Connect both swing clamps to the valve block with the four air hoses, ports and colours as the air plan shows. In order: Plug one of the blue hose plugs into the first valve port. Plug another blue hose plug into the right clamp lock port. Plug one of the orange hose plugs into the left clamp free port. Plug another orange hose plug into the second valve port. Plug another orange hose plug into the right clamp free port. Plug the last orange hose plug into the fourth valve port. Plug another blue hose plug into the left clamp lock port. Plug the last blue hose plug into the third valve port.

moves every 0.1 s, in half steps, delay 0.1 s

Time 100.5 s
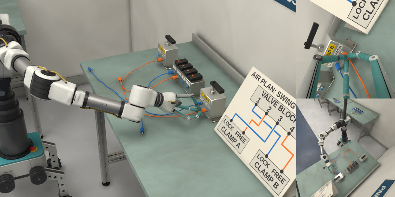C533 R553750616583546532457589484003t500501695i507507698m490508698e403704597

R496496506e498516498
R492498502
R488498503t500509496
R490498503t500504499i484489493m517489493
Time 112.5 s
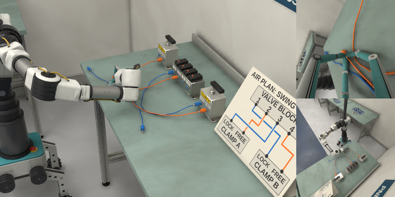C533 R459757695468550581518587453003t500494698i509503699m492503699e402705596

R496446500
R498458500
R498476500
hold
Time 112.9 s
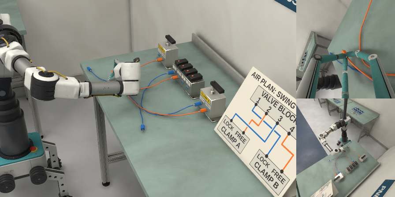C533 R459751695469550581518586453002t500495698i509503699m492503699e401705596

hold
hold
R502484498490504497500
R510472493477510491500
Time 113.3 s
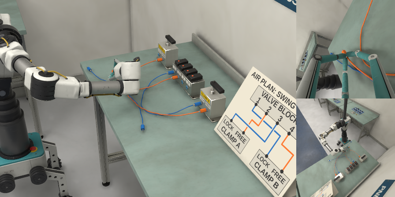C533 R459750695469551580518586452002t500495698i509503699m492503699e401704596

R527462478467528490500
R544464465463546490500
R559470450470562494500
R569476444478568497500
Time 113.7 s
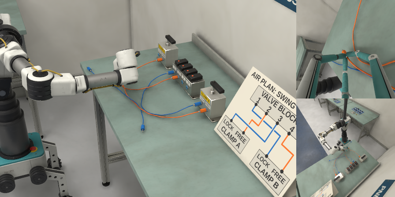C533 R467746689489567574510574434002t500495698i509503699m492503699e396703593

R572484439488572499500
R576488439496574500500
R576494439502574498500
R579496441508574496500
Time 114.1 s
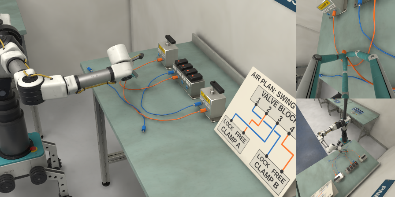C533 R482744679519570569481571433002t500495698i509503699m492503699e389706589

R579500441512574493500
R579502443513572489500
R579506445515572487500
R581510449515570483500
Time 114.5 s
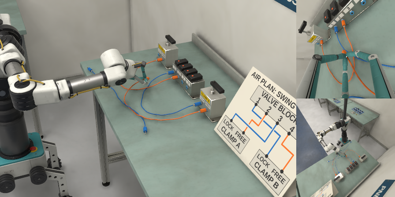C533 R498745669549564559459577451002t500495698i509503699m492503699e383709586

R585516453517570479500
R588518459517566475500
R588522467514558473500
R587524479512546473500
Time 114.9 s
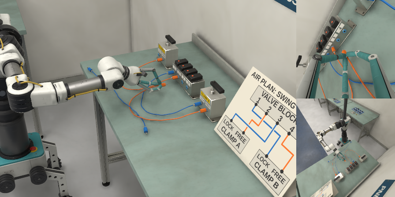C533 R515747660576551541455586475002t500496698i509503699m492503699e383709586

R576524493509528479500
R562522504507514486500
R538512506504506492500
hold
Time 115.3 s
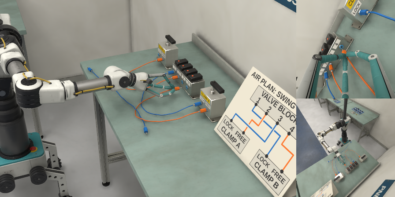C533 R528751658585541533461591485002t500496698i509503699m492503699e390707589

R502498504
hold
hold
hold
hold
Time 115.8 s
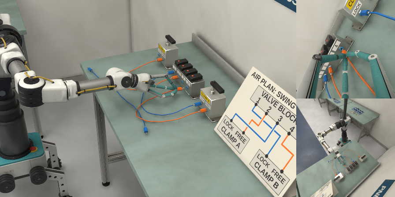C533 R529751658585541532462591485002t500496698i509503699m492503699e391707589

hold
R496496504
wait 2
R500498506500498496500
R504498508502498496500
R509500509502498496500
R511498511
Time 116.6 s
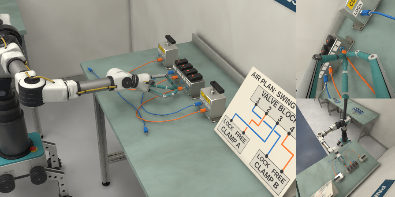C533 R530751659586539534464592485002t500496698i509503699m492503699e392707590

R511498511
R513496511
R513494511
R515492511
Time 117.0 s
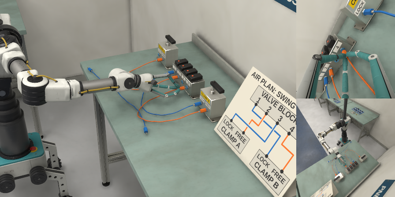C533 R532751660586539534464592486002t500496697i509503699m492503699e394706591

R519492513
R521492515
R521492513
R523492515
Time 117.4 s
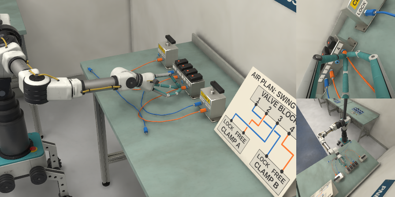C533 R534750661586539534463592485002t500498697i509505698m492505699e396706592

R523494515
R521494515
hold
hold
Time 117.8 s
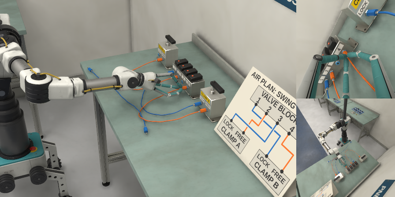C533 R535750661585540534463592485003t500498697i509506698m492507699e397705593

R507496510
R498498506
R492500504
R488500503
R490500503t500496501i495497499m505497498
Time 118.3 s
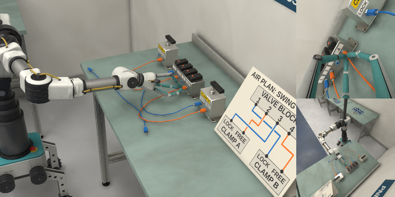C533 R535751661586539534464592485002t500497697i509504699m492505699e396706592

Rt500490502i501502500m498502500
Rt500486502i506505500m493505500
Ri507506501m492506501
Ri506505501
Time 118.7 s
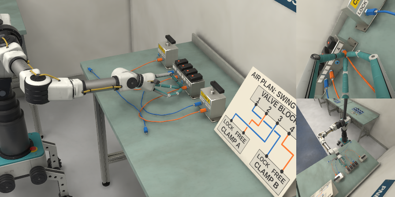C533 R534751661586539534464592486016t500485699i512506699m488507699e396706592

hold
Ri500501500
R494496504
Ri499499500
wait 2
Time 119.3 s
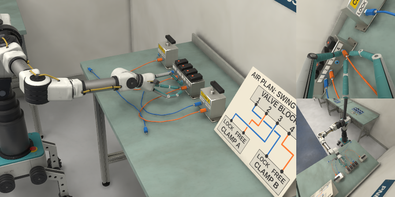C533 R534751661586539534464592486024t500482699i515509700m484509700e395706592

hold
hold
hold
R494498506
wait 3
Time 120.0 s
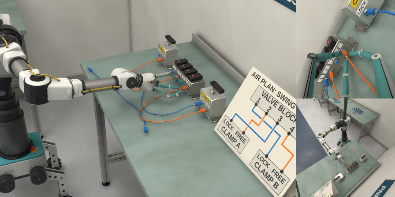C533 R534751661586539534464592486024t500482699i515509700m484509700e395706592

R484476503496498508500t500498500i502501500m498501500
R470454506493494516500
R445434513488482527500t500498500
R421436525484466533500
R404446536484450531500
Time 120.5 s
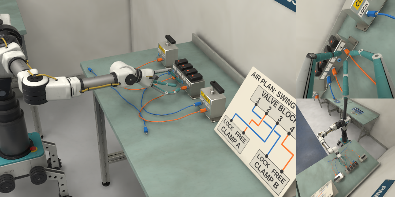C533 R529745662580549536456587479028t500480699i517510700m482510700e393705590

R396460542485440525500
R393474549487436519500
R393482551489434513500
R391490553491434509500
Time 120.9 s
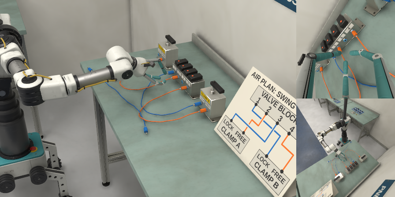C533 R510740669557563553455578457028t500480699i517510700m482510700e390705589

R391494555494432506500
R391498555498432504500
R393500557500432502500
R393504557502434500500
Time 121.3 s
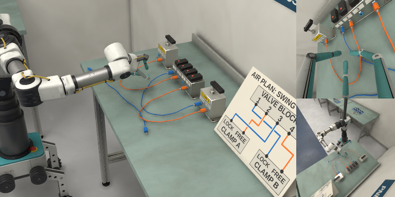C533 R491740679532566568472575440028t500480699i517510700m482510700e389706588

R393508559504434500500
R393510559508434500500
R393512561510434499500
R395514560512434501500
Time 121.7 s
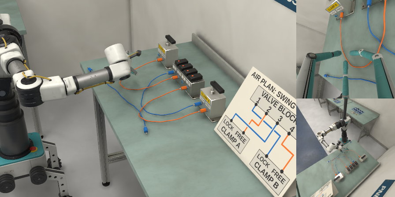C533 R471741689505565576497576436028t500480699i517510700m482510700e391706589

R395518560514436503500e535494516
R396520562516436505500
R398524562518438505500
R405528560518444507500
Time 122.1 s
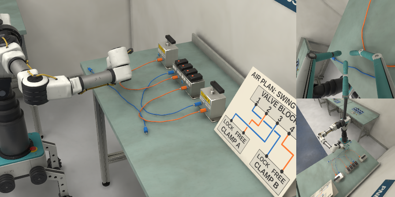C533 R452744698475558577518581445028t500480699i517510700m482510700e397705593

R415534553519454509500
R433534544517468509500
R450534533513482509500
R469524522508492506500
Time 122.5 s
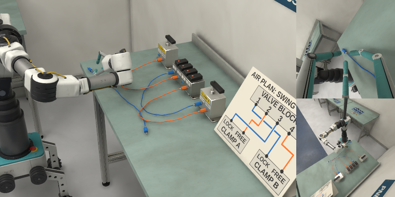C533 R437749706453549574527587459028t500480699i517510700m482510700e402707596

hold
R494502504
hold
hold
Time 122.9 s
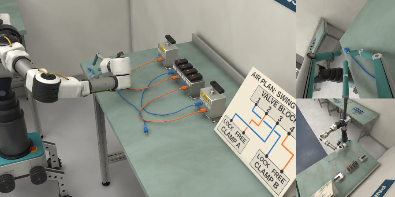C533 R435752708450546574526589462028t500480699i517510700m482510700e402708597

hold
hold
R500498498
hold
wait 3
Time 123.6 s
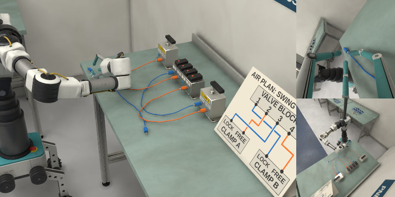C533 R435752708450546574526589462028t500480699i517510700m482510700e402708597

R487504517
R478510531
R469524546
R467536548e515504511
R470540540e515502511
